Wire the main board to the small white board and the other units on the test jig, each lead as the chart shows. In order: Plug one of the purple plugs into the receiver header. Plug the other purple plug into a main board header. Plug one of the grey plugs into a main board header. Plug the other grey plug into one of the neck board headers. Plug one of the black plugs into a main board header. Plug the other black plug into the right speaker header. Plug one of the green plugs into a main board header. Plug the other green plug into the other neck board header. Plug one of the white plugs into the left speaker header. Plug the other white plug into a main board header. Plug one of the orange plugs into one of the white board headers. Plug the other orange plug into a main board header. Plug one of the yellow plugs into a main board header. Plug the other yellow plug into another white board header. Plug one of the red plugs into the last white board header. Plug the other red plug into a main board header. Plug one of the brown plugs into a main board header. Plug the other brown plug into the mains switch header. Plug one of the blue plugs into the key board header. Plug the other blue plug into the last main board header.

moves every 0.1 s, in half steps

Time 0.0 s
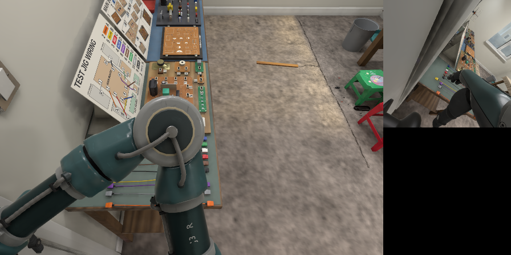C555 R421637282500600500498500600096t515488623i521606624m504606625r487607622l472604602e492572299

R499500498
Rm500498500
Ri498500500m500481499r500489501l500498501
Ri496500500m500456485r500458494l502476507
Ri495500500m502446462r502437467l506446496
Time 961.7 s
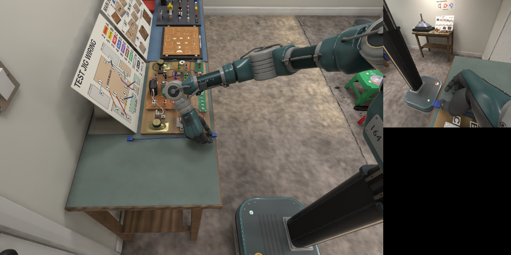C555 R521687370560580500501499400012t515528624i516565625m506544575r490541566l479540559e564624400

R509498508
R509498508
R507498508
R507498508
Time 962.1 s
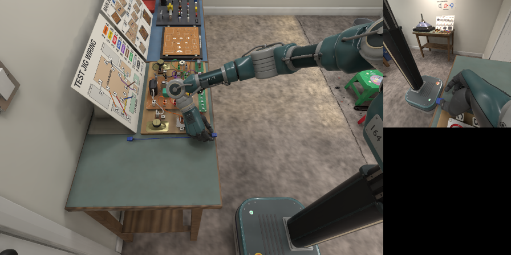C555 R522687372561580501501500400012t515528624i516565625m506544575r490541566l479540559e565624402

R507498508
R507500508
R508500509
R507500508
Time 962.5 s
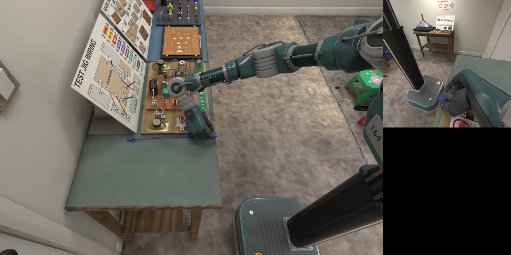C555 R523687374560580500501499400012t515528624i516565625m506544575r490541566l479540559e566623403

R506500506
hold
R504500500
hold
hold
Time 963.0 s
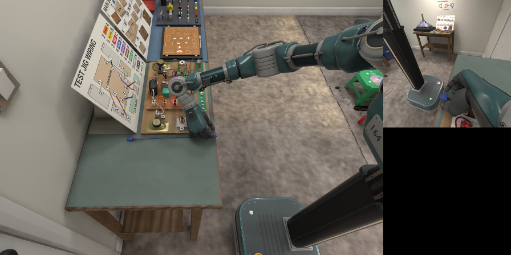C555 R524687375561580500501499400012t515528624i516565625m506544575r490541566l479540559e567623403

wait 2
R502502496
R502506496
R502506496
R501506497
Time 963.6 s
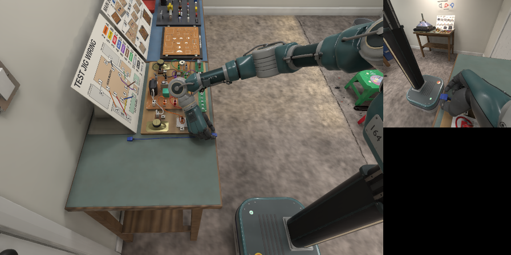C555 R524688375561580500501500400012t515528624i516565625m506544575r490541566l479540559e567624403

R502506499
R502508499
R502508499
R501506497t500500501
